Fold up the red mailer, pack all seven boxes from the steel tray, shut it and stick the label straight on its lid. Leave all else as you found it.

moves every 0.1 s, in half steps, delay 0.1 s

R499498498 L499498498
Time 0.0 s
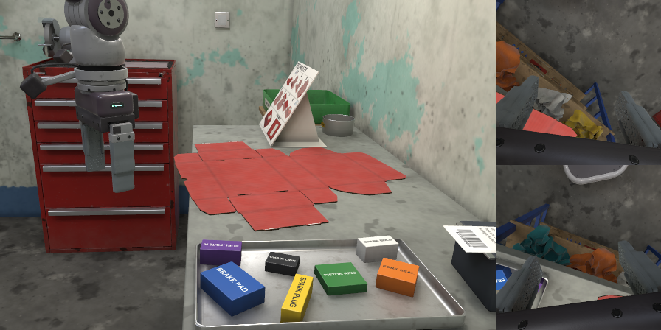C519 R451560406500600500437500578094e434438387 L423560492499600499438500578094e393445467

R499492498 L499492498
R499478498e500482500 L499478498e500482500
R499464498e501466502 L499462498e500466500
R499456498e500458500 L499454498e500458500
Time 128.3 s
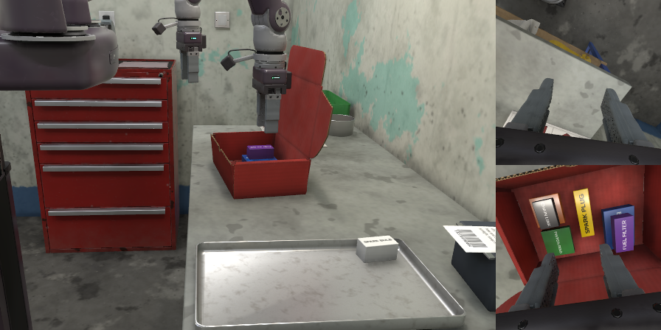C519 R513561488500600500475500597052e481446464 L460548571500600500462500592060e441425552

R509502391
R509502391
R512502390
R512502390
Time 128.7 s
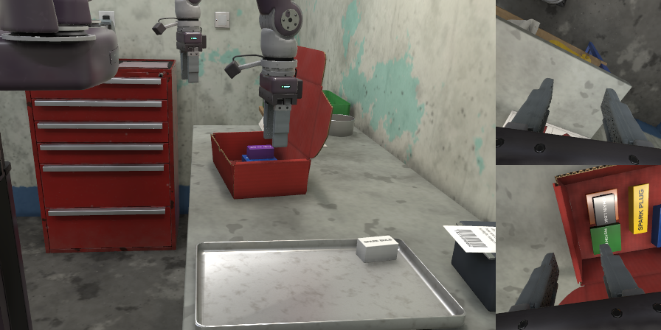C519 R516561465500600501475499597052e485442450 L460548571500600500462500592060e441425553

R509502391
R500502391
R492500391
R479500394
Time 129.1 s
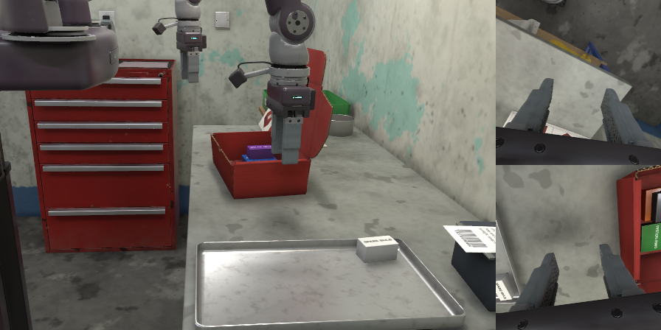C519 R519562442500600501475499597052e489441435 L460548571500600500462500592060e441425553

R466500396
R462500396
R467500401
R502504414
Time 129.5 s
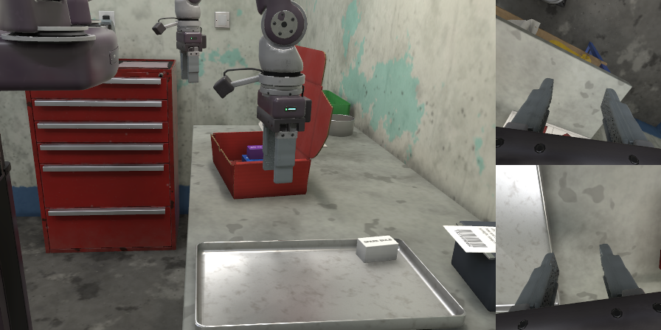C519 R514562419500600501475499597052e488440419 L460548571500600500462500592060e441425553

R548508430
R580512455497502501500
R599512480
R605510492
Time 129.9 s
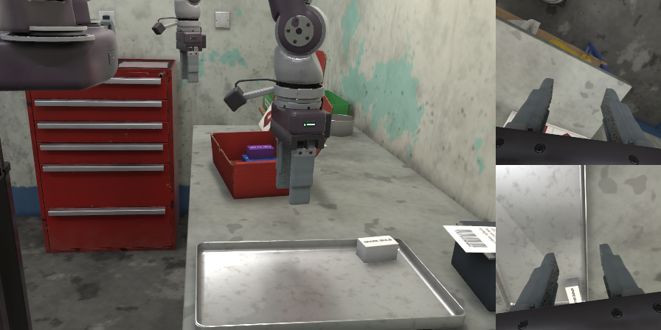C519 R522564404500600501476499597052e490445410 L460547571500600500462500592060e441425553

R602510492
R586508493
R563506495
R533502496
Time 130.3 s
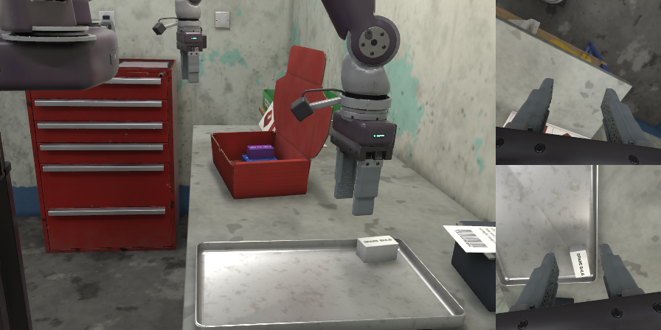C519 R543567403499600500476500597052e498457411 L460548571500600500462500592060e441425552

R512500499
hold
hold
hold
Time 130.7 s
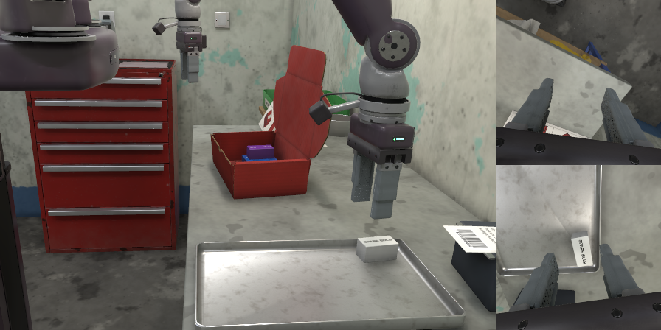C519 R548567403500600500476500597052e500460411 L460547571500600500462500592060e441425552

hold
R520532505500500500492
R535564511
R527570509
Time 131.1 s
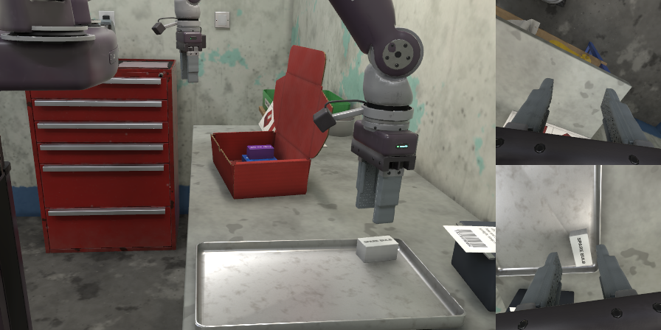C519 R551572404500600500476500597044e501463411 L459547571501600500462500592060e441425552

R510558503
R500536500
R497518501
R497508501
